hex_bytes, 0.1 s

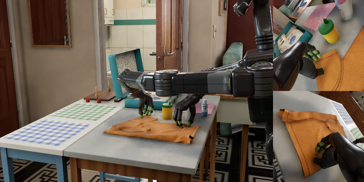R 208 444 1287, -2 100 -1, -96 -2 -28, 18, tips 15 30 124, 21 63 125, 4 64 125, -13 58 122, -27 60 109. L 36 438 1439, 2 100 2, -68 3 -73, 31, tips 15 -24 124, 21 -70 125, 4 -69 125, -13 -70 122, -28 -72 109. Base. Camera 460, 0 22 98, 100 2 0

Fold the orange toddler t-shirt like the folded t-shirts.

800800800800800800CAF800800800800800800800800800800800800800800800800801827800800800ADF800800800800800800800800800800800800800800800800800800
